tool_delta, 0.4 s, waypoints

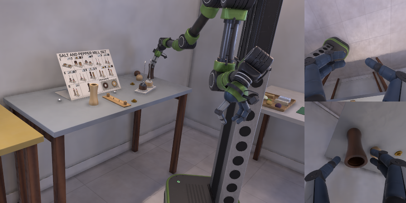R 40 488 2221, -38 93 -1, -2 -2 -100, 72, tips 0 -45 146, 12 44 146, -12 44 147. L 310 372 852, 0 100 0, -87 0 -48, 42, tips 0 30 129, 12 -29 131, -12 -29 131. Base. Camera 605, 3 35 94, 100 -9 0

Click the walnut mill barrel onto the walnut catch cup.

R501500501500500500490t500504500i500496500m500495500 L500500500500500500501t500500500i500500500m500500500 B500500500
